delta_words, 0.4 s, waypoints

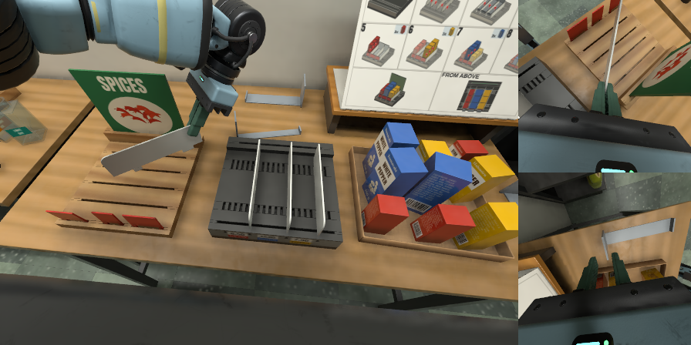R 607 330 271, 0 100 0, -10 0 -100, 26. L -140 324 345, -51 81 -30, -51 0 86, 2. Base. Camera 1284, 0 81 58, 100 0 0

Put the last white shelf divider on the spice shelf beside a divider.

R down 2 near 1 tipaway 0 L right 34 near 4 ccw 27 close 2 B500500500
